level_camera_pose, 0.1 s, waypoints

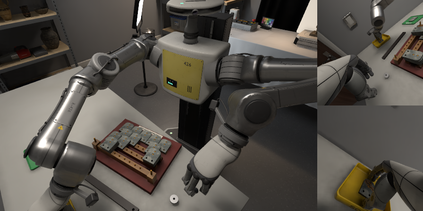R -298 566 159, -7 100 -4, -79 -8 -61, 59, tips 12 13 134, 26 88 136, 7 89 135, -11 44 67. L 92 462 240, 0 100 0, 79 0 61, 35, tips 14 -25 134, 25 -76 135, 7 -77 135, -11 -43 71. Base. Camera 589, -2 64 77, 100 4 0
R426641290493600496421492439059t500500500i500500500m500500500r500500500 L523615310500600500579500561035t500500500i500500500m500500500r500500500 B500500500

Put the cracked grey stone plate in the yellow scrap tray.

R425635290493600496422492439060t500501500r500500501 L523615310500600500579500561036t500500499m500500499
